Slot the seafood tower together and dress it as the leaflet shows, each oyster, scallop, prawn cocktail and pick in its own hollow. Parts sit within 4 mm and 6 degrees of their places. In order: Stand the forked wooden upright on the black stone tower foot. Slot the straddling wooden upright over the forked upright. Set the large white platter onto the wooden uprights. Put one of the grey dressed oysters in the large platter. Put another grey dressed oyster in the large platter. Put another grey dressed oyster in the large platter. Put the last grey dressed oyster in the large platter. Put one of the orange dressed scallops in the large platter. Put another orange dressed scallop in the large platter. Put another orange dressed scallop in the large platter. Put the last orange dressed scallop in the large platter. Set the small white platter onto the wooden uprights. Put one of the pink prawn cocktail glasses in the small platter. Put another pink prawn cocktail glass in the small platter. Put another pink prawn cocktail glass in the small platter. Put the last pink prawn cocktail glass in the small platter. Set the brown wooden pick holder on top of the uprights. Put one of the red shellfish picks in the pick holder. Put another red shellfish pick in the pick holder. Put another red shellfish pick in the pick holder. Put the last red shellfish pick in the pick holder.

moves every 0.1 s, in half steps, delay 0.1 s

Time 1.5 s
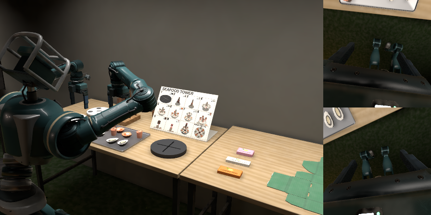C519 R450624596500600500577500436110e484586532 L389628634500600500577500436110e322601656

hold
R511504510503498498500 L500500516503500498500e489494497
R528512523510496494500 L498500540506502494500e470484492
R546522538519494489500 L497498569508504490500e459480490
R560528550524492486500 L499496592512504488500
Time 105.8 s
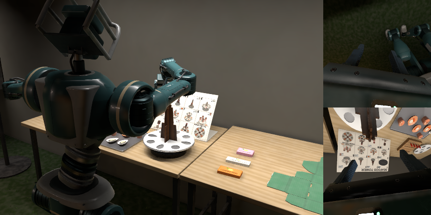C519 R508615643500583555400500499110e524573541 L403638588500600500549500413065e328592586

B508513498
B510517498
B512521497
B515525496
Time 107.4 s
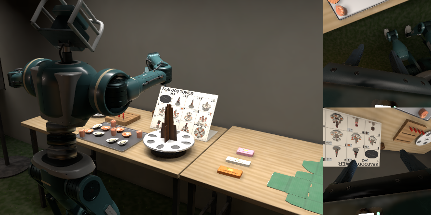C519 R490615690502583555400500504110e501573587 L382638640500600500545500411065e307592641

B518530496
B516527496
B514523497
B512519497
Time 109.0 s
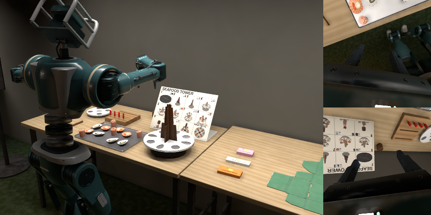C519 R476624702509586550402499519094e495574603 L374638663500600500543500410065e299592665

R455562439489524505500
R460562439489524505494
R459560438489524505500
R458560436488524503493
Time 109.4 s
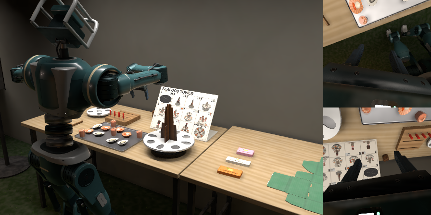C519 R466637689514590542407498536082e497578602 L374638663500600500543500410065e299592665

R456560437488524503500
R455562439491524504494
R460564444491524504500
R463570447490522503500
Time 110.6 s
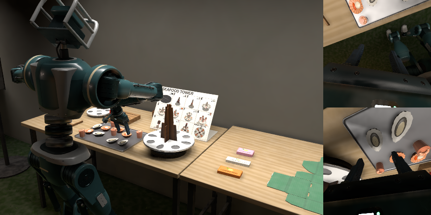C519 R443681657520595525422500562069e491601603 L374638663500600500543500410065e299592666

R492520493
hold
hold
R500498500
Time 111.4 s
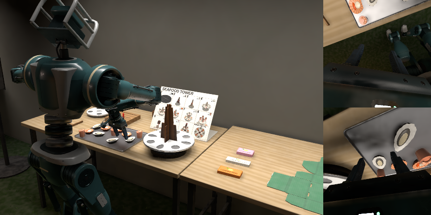C519 R441686655520595525422500562066e490604603 L374638663500600500543500410065e299592666

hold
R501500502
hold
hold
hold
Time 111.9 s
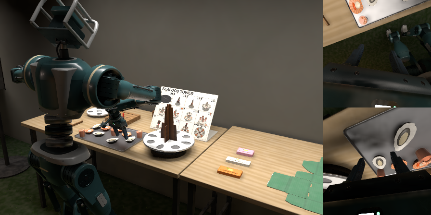C519 R442686655520595525422500562066e490604603 L374638663500600500543500410065e299592666

R511506513
R525512526498500501503
R536516538498498501500
R540518547500498500497
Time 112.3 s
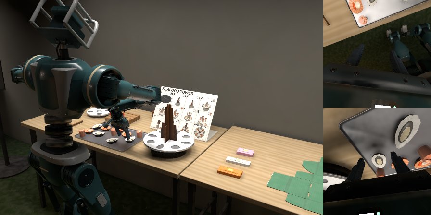C519 R445687659520595524422500562069e490604603 L374638663500600500543500410065e299592666

R532522540
R521526525
R512528512
R504530505500500500500
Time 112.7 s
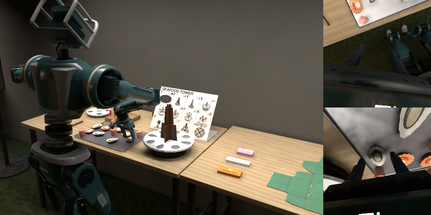C519 R451692666519595525421500561064e488606603 L374638663500600500543500410065e299592666

R501522502
R500514500
hold
hold
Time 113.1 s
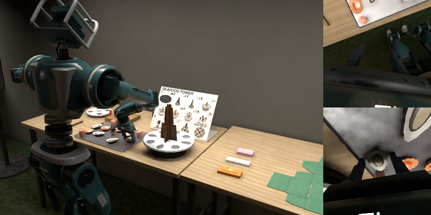C519 R452697666519595525421500561064e486609603 L374638663500600500543500410065e299592666

R500500500
hold
R500500500500500500495
R498500501
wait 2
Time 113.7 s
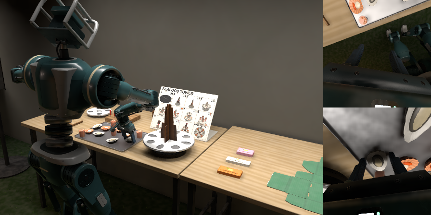C519 R452697666519595525421500561059e486609603 L374638663500600500543500410065e299592666

R500500500500500500496
R501500502
R501498502
hold
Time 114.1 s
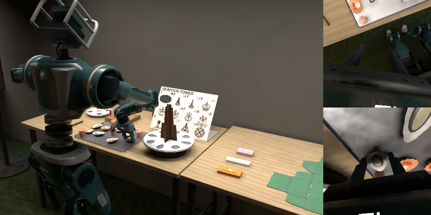C519 R452697667519595525421500561055e486609603 L374638663500600500543500410065e299592666

hold
hold
R500500500500500500497
hold
R500500500500500500497
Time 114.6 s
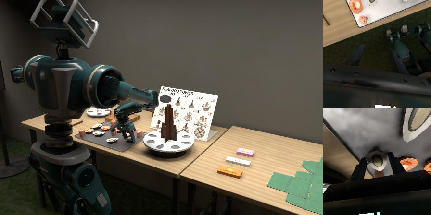C519 R451696667519595525421500561054e486609603 L374638663500600500543500410065e299592666

R500500500500500500497
R500500500500500500497
R500500500500500500497
R500500500500500500497
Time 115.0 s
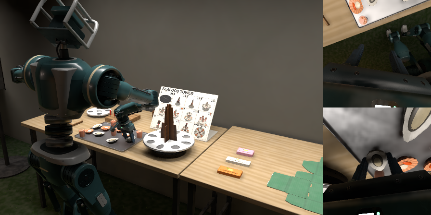C519 R451696667519595525421500561048e486609603 L374638663500600500543500410065e299592666

R500500500500500500497
R500500500500500500497
hold
hold
R500500500500500500497
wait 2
R500486500e504484503
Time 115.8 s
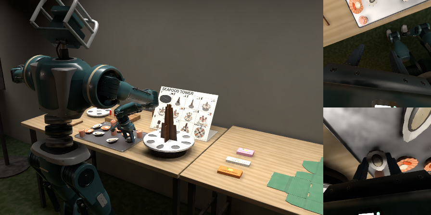C519 R451696667519595525421500561044e486609603 L374638663500600500543500410065e299592666

R500468500
R499450503
R499440498
R506436484500498500500
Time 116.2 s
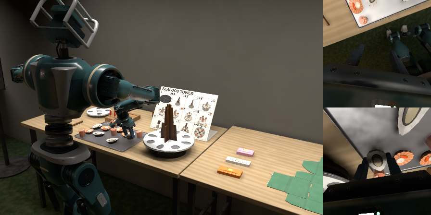C519 R451689667519595525421500561044e488605603 L374638663500600500543500410065e299592665

R517442465500496500500
R527456441500492500500
R532472423498488501500
R533484411498488501500
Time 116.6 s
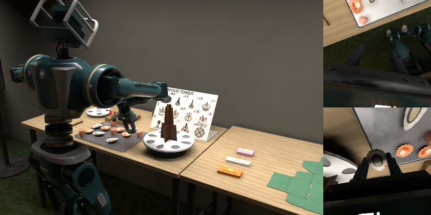C519 R455677657518595526418500558044e497597598 L374638663500600500543500410065e299592665

R529486407500488500500e557476439
R528486405499488498500
R531482408499488498500
R534482408498488501500
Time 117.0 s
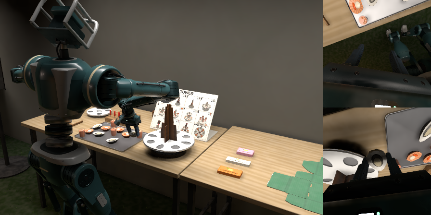C519 R462674637516595527413500550044e510592585 L374638663500600500543500410065e299592665

R535484410498486501500
R544488419500482500500e537470407
R556492431500478500500
R564498449500474500500
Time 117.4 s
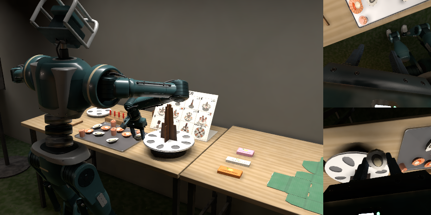C519 R471670618512595529408500539044e520587565 L374638663500600500543500410065e299592665

R569504467500468500500
R576502473499466498500e506484402
R579500475497466499500e500492402
R578500474498464501500
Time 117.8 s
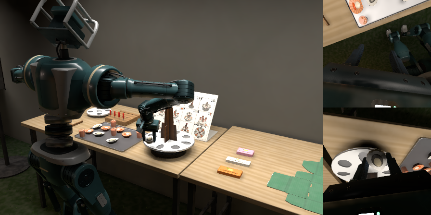C519 R486671610505595531401500516044e523582543 L374638663500600500543500410065e299592665

R576498477500464500500
R576500477501464497500e488496437
R577498476501464497500
R574500474500464500500
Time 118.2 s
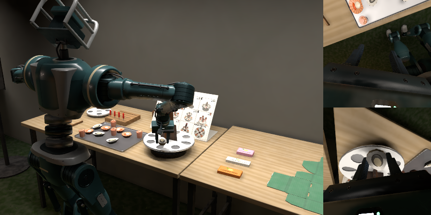C519 R503671605497595531401500490044e521580526 L374638663500600500543500410065e299593666

R572500479500464500500
R567500488499464498500
R564498498499462498500
R554500512500462500500
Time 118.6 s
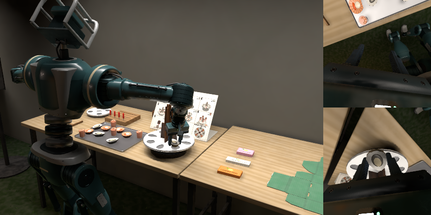C519 R519670601489595529407500464044e519580520 L374638663500600500543500410065e299593666

R543502524500464500500
R533502537499464498500
R530502548499464498500
R527504551500464500500
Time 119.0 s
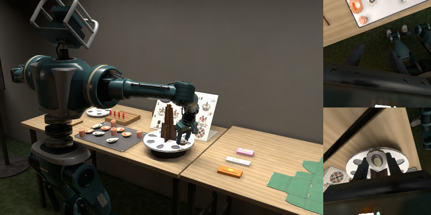C519 R528671607482595525420500440044e522580529 L374638663500600500543500410065e299593666

R525506552500464500500
R525506552499464498500
R525502552499466498500
R523502549502466499500
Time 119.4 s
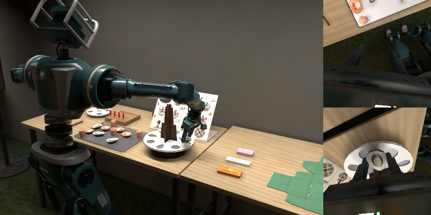C519 R534672618476595519439500421044e523584545 L374638663500600500543500410065e299593666

R518508542502468499500
R508518530500480500500
R497524517
R495522507
